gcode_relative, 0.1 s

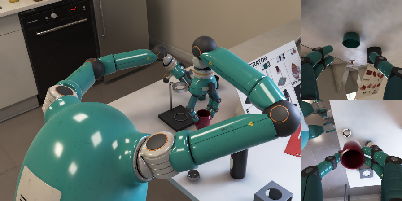R 330 -195 272, 0 0 -100, 96 -26 0, 38, tips 0 -28 145, 12 27 146, -12 28 146. L 735 133 74, 46 -47 -75, 71 71 -1, 74, tips 0 45 146, 12 -45 147, -12 -45 147. Base. Camera -505 -761 979, 61 58 -54, 66 -75 -6

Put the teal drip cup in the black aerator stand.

T1 G91 G1 X0.0 Y0.0 Z0.0 A0.0 B0.0 C0.0 S23.8
T2 G91 G1 X4.6 Y-4.9 Z-8.9 A0.3 B0.4 C0.0 S67.7
T2 M100 (index) 0.0 2.2 0.0
T2 M100 (middle) 0.0 2.2 0.0
